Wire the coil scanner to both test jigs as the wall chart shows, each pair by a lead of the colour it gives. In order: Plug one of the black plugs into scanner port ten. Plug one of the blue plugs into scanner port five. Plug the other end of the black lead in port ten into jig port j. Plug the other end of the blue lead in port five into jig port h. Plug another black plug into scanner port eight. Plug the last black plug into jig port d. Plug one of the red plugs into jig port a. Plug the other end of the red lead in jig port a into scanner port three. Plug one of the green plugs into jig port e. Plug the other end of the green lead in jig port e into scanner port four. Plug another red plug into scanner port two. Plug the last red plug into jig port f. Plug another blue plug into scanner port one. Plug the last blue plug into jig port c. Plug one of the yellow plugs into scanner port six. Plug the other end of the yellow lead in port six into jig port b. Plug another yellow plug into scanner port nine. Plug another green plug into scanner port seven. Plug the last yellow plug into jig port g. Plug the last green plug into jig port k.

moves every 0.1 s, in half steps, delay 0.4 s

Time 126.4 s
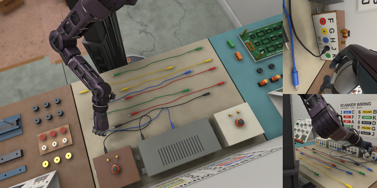C569 R439721291444577470543496410008t515524591i515554591m506537562r492534555l483533550e411667375

R500502509503526501500
R501502506502522499500
R501500506502518499500
R500500504502512499500
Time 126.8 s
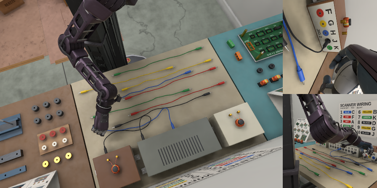C569 R439722293440579485522498403008t515524591i515554591m506537562r492534555l483533550e417673375

R502500504500508500500
hold
hold
hold
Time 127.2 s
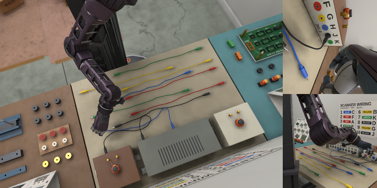C569 R438722294439579494509499400008t515524591i515554591m506537562r492534555l483533550e421677374

Rt500500501i500501502
Rt500495506i498508509
Rt500482513i498521513
Rt499472512i498529510
Rt500471507i500525504
Rt499481501i501513500
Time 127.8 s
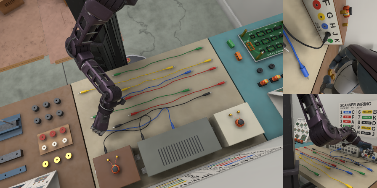C569 R438722294439579496506499400009t515524591i515555593m506537562r492534555l483533550e423678374

Rt499491499i501506499
hold
hold
R503502501t499512501i499489501
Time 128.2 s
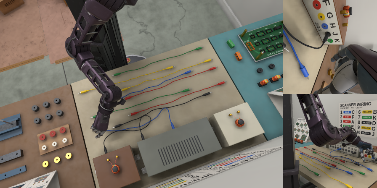C569 R438722294439579496506499400054t514495605i512586605m506537563r492534555l483533550e423678374

R503506501t499511501
R503512501t500514501i500487501
R501518502t500511500i500488500
R501524502t500511500i500488500
R503528501t500511500i500489500
R503528501t500510500i500488500
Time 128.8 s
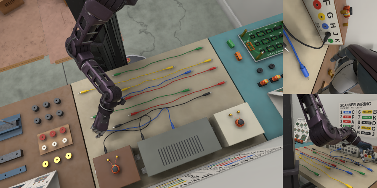C569 R438723294439579496506499400047t513499605i512580605m506537563r492534555l483533550e423678374

R503526501t500509500i500489500
R501522502503498501500t500508500i500494500
R501518502t500504500i500496500
R503512501i500499500
